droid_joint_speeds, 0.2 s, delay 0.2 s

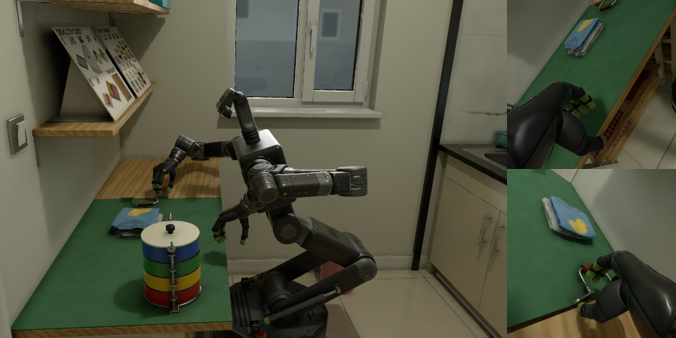R joints 83 50 -56 134 61 -67 33, 470 -70 43, 16 18 -97, 66 71 24, 44, tips 15 17 125, 24 78 126, 6 75 126, -10 40 67, -21 39 59. L joints 96 145 -71 133 132 -64 -46, 227 434 65, 1 -1 -100, -87 50 -1, 50, tips 15 -15 125, 21 -79 126, 4 -80 125, -13 -79 122, -27 -82 109. Torso joints 92. Base. Camera 353 1663 700, -14 -94 -31, -99 14 3

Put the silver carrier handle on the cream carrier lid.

[0.00, 0.00, 0.00, 0.00, 0.00, 0.00, 0.00, 0.00, 0.003, -0.019, -0.006, -0.004, 0.012, -0.005, 0.000, 0.037, -0.009, 0.010, 0.169, 0.027, -0.036, 0.252, 0.043, 0.00, 0.00, 0.00, 0.00, 0.00, 0.00, 0.00, 0.48, 0.000, 0.000, 0.000, 0.000, 0.000, 0.000, 0.000, 0.000, 0.000, 0.000, 0.000, 0.000, 0.000, 0.000, 0.000, 0.000, 0.000, 0.000, 0.00]
